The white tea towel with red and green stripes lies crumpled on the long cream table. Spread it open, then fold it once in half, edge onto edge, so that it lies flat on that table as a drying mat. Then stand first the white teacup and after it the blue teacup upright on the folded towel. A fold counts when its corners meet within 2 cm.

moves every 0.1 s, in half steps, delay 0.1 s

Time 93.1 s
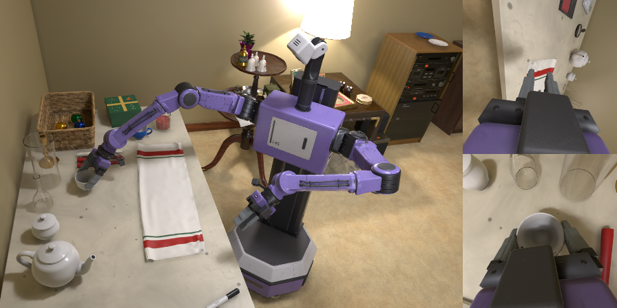C536 R383764543446574461442500581086e479684599 L537740476433566465435426484024e657690497

R581444492498496499500
R612464491500492500500
R635484488500492500500
R645494488501490498500
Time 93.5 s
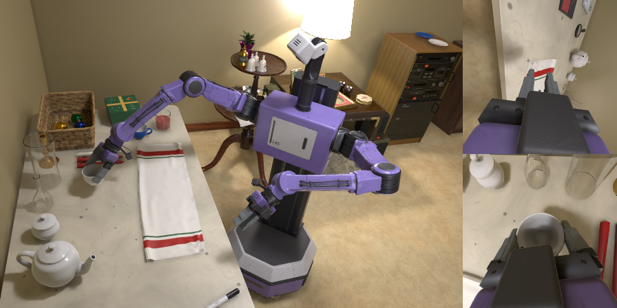C536 R393755542447574459440501580086e485671601 L538740476433566465435426484024e657690497

R648500487501490498500
R651502486501490498500
R649502485501490498500
R649502485501490498500
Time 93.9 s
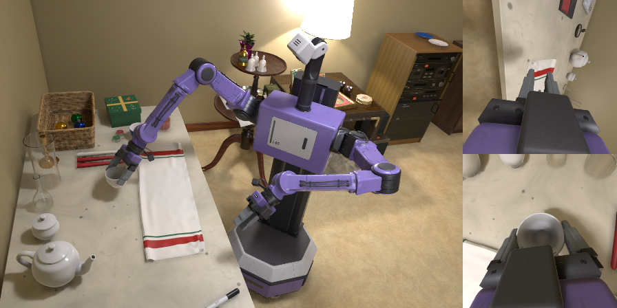C536 R418754540449574456435501576086e495657603 L538740476433566465435426484024e657690497

R648504487503490499500
R648504487502490501500
R647504489500492500500
R640504489500492500500
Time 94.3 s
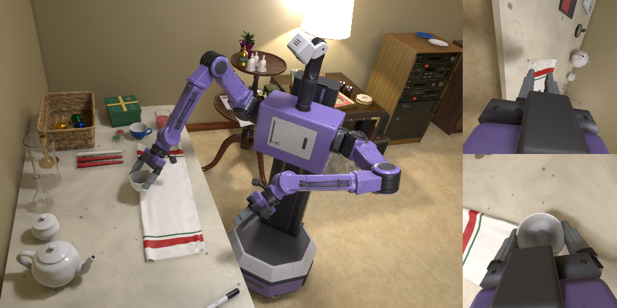C536 R442754537452574454431500573086e506649601 L538740476433566465435426484024e657690497

R615518490501494498500
R585532492
R550542496
R527544498500498500500
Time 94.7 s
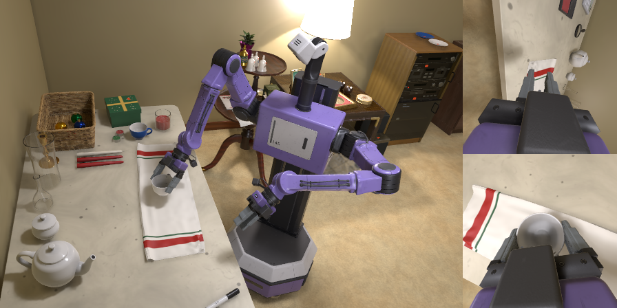C536 R463756535453574452429500570086e516645597 L538740476433566465435426484024e657690497

R512538500
R504530500
R502516501
hold
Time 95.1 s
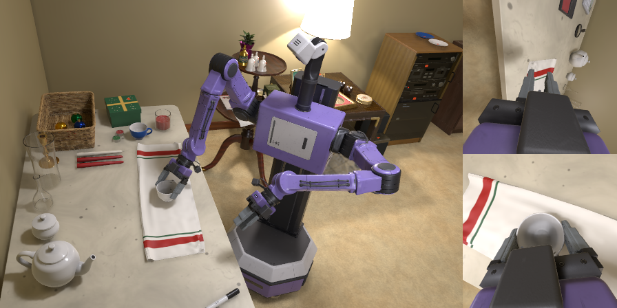C536 R466763535454574452428500569086e514648594 L538740476433566465435426484024e657690497

hold
hold
R500502500
R500506500
hold
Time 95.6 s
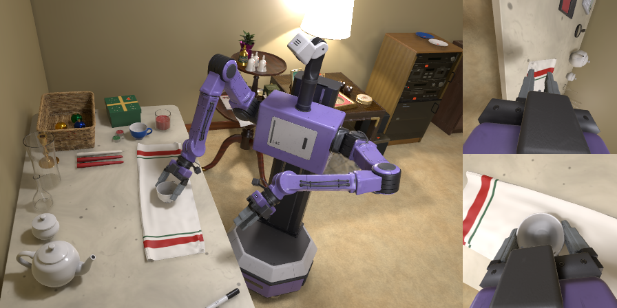C536 R466765535454574452428500569086e513649593 L538740476433566465435426484024e657690497

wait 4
R500502500
hold
hold
R500502500500500500510
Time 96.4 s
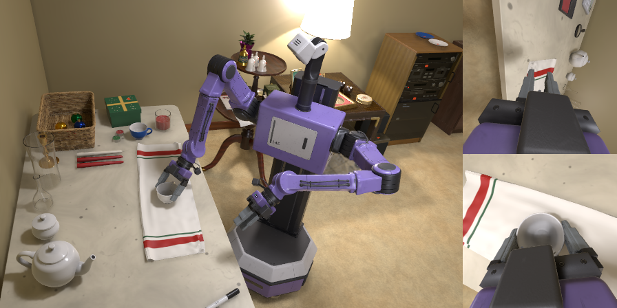C536 R466765535454574452428500569086e512649593 L538740476433566465435426484024e657690497

hold
hold
hold
hold
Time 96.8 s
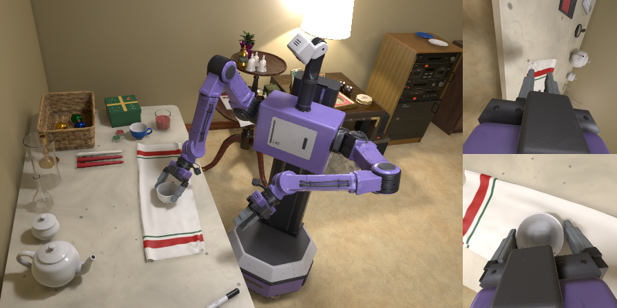C536 R466766535454574452428500569094e512649592 L538740476433566465435426484024e657690497

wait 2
Re514498490
Re533498474
Re550500458
Re558502454
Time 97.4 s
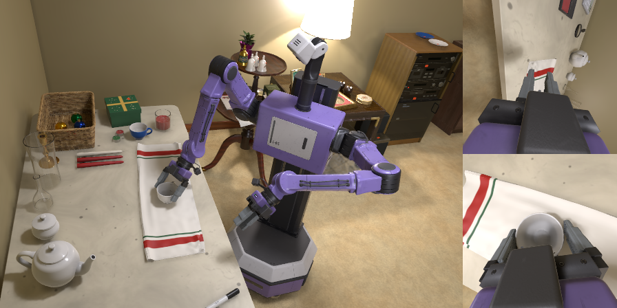C536 R466766535454574452428500569094e514649591 L538740477433566465435426484024e657690497

Re559506452
Re560510453
R499500502e563514452
Re566520452
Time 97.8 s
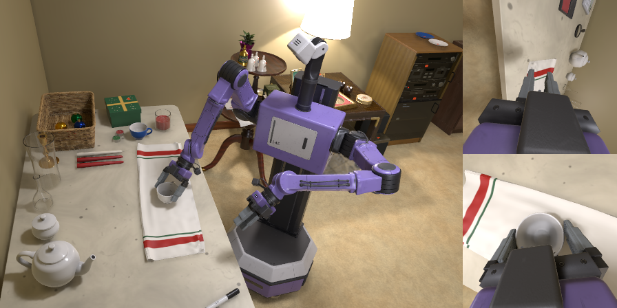C536 R466766535454574452428500569094e523650583 L538740476433566465435426484024e657690497

R506496506e561516463
R515492517e550504482
R527484529e542488505
R538478541e540476523
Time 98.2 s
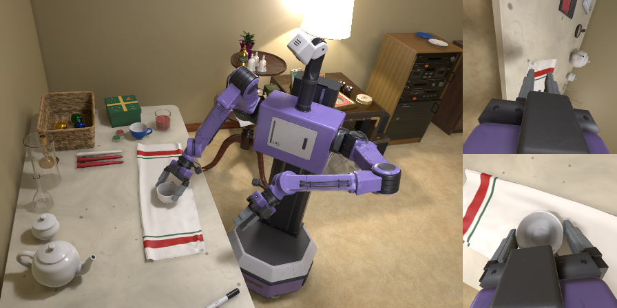C536 R467765536454574452428500569094e533653577 L538740476433566465435426484024e657690497

R542462546501500498500e543462544
R543438544e546446574
R530430538e533442587
R515444533502502497500e511452583
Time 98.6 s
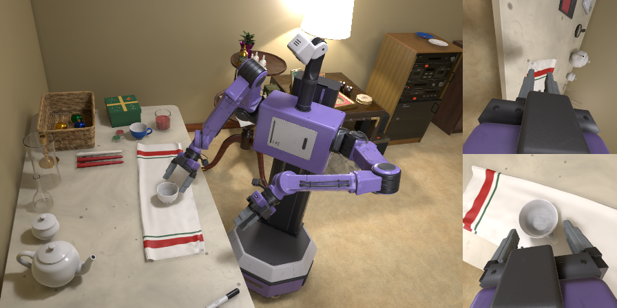C536 R474758543454575452428500569094e541647583 L538740476433566465435426484024e657690497

R500466526503504495500e490468565
R491480522504506493500
R489484521507506493500
R491482522507506493500
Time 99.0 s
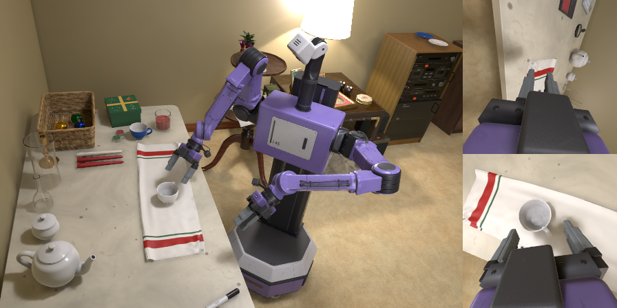C536 R475751548455577454430501571094e542640595 L538740476433566465435426484024e657690497

R493480522504506493500
R492482521504506493500e501490529
R492484521504506493500e521496508
R486486526507508493500e525500494
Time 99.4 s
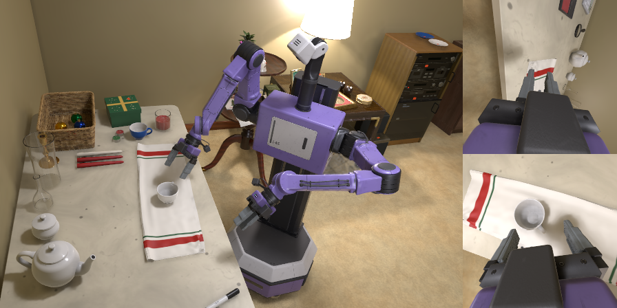C536 R473748552457580458432502573094e538637603 L538740477433566465435426484024e657690497

R481490530508510491500e519502493
R475492536510512488500e516506482
R471496538511512486500
R473496539511512486500
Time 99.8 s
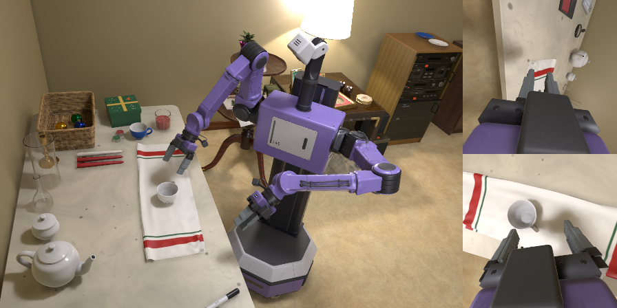C536 R470746557459584464436502577094e542638602 L538740477433566465435426484024e657690497

R474496538510512488500
R475494536510512488500
R470494543511514486500
R451492573519522474500e480530442
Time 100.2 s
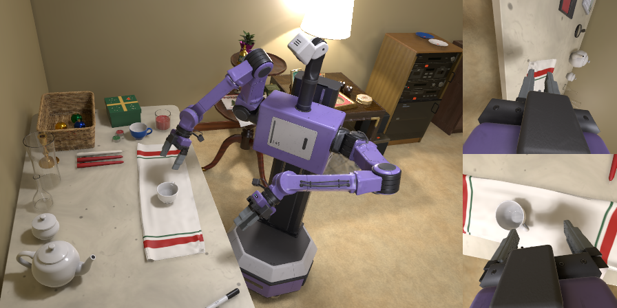C536 R465746563464589472442502581094e546641594 L538740476433566465435426484024e657690497

R433490609526532462500e447538434
R423490641524536466500e422530455
R423494652518534476500e410516488
R429500656509530486500e411510505
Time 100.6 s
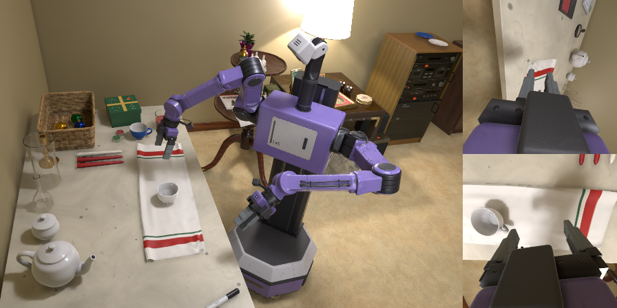C536 R455744580478597488457501590094e540646584 L538740476433566465435426484024e657690497

R438504657505528492500e411518503
R445508657503528495500e410524504
R445508654503528495500
R444510656503526495500
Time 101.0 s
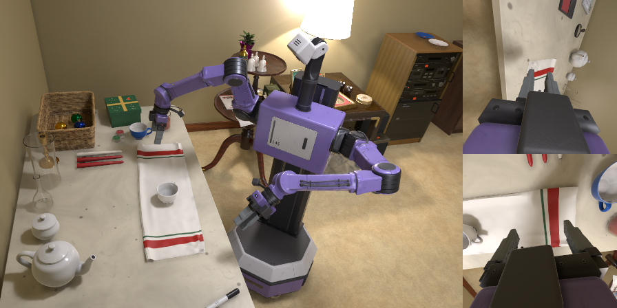C536 R444744607482598494472501596094e525648585 L538740476433566465435426484024e657690497

R445510657502526494500e395530538
R448512654503526495500e398534545
R452510643502524497500
R462508613502518497500
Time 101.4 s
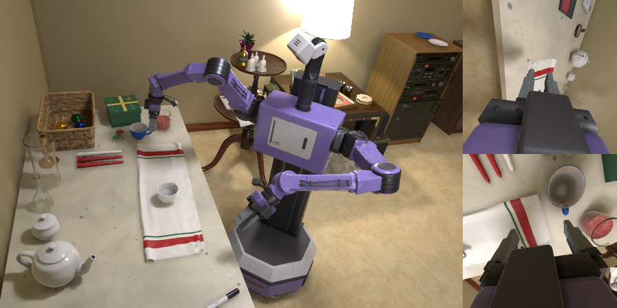C536 R435746632485599497487501599094e508653591 L538740477433566465435426484024e657690497

R473506580501512498500e449526532
R485504543
R493502519502504501500
hold
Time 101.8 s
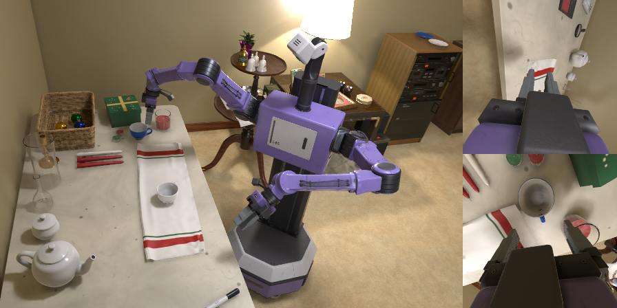C536 R431747646487599499494500600094e498657598 L538740477433566465435426484024e657690497

hold
hold
R497518501
R492536497
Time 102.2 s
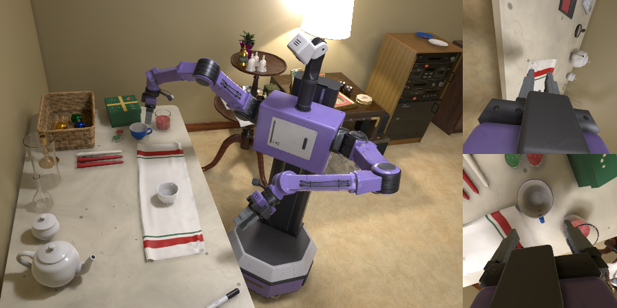C536 R431747646486599499495500600094e497657598 L538740476433566465435426484024e657690497

R487566499
R479584499e460534515
R472584499e458536518
R466568497
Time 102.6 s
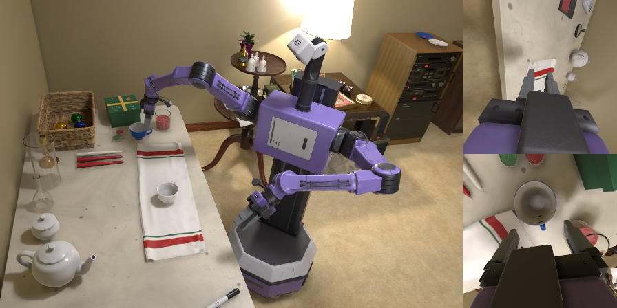C536 R428758646487599499495500600094e493661599 L538740476433566465435426484024e657690497

R459544498
R456528496
R454518497
R462514497
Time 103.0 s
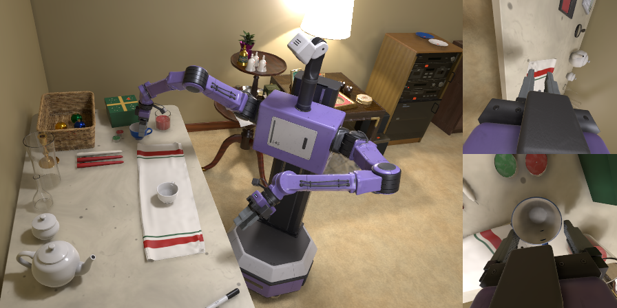C536 R422766645487599499495500600094e487668601 L538740476433566465435426484024e657690497

R474508500
hold
hold
hold
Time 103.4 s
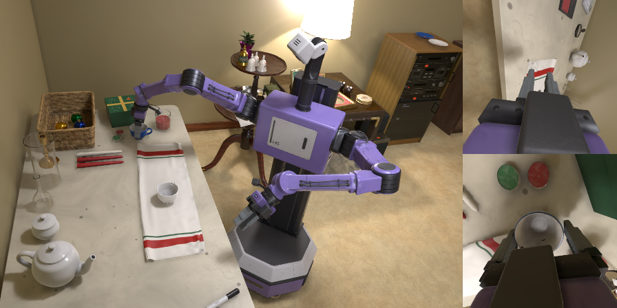C536 R417767645487599499495500600094e484671602 L538740476433566465435426484024e657690497

hold
hold
R500500500499500502487
hold
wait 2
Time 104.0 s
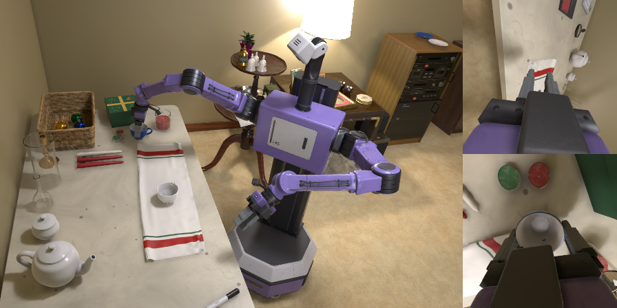C536 R417767645486599499495500600087e484671602 L538740476433566465435426484024e657690497

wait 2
R501484498
R503466495
R512442481503498499500e530470479
R525432461503496499500
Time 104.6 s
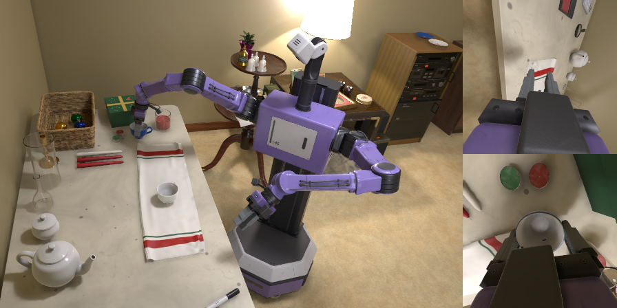C536 R418764644486599499495500600087e485670602 L537740477433566465435426484024e657690497

R544442431503492499500
R562462402500488500500e572458434
R576484384498484499500e581460428
R582496374498484499500e587466430
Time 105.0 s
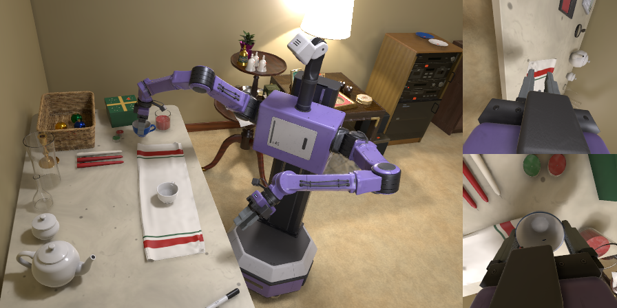C536 R425755633485599500490499599087e494664594 L538740476433566465435426484024e657690497

R584500375499484497500e592476430
R583502373499484497500e595482432
R583502373499482497500e598488439
R584504371498482499500e602492444
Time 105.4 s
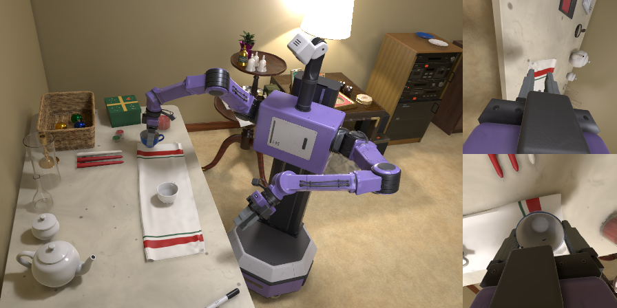C536 R438755612486599498481499598087e509659582 L538740476433566465435426484024e657690497

R584504375500484500500e603500449
R579506382500484500500e597506455
R564520403e572512465
R547536430499492497500e537508483
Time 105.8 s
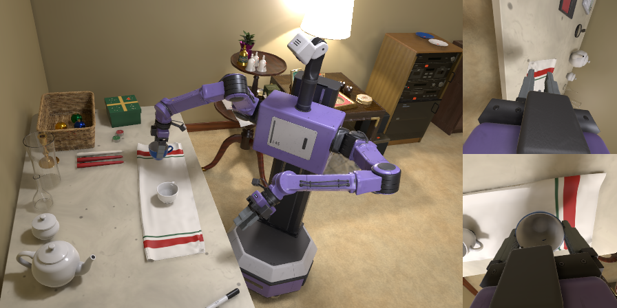C536 R452756591486599497472499596087e526658573 L538740476433566465435426484024e657690497

R528546459e503500499
R514546478e487498506
R506538490
R502528497
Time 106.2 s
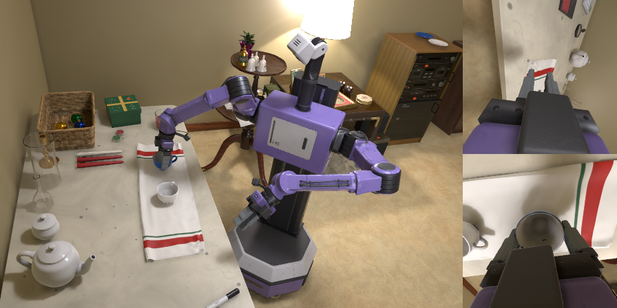C536 R456764584487599497469499595087e530659571 L537740476433566465435426484024e657690497

R503516499
hold
R502502501
hold
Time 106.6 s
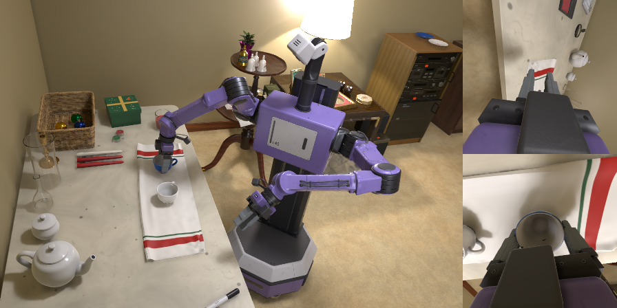C536 R457767584487599496469499595087e528660571 L538740476433566465435426484024e657690497

hold
R500500500500500500510
hold
hold
hold
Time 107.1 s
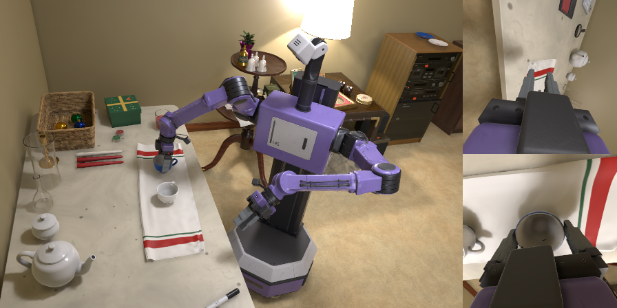C536 R457767584487599496469499595094e528660571 L538740476433566465435426484024e657690497

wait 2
R500498500
R502486501
R503470499
R506446502499500502500
R507428504
R507418519499506497500e538470519
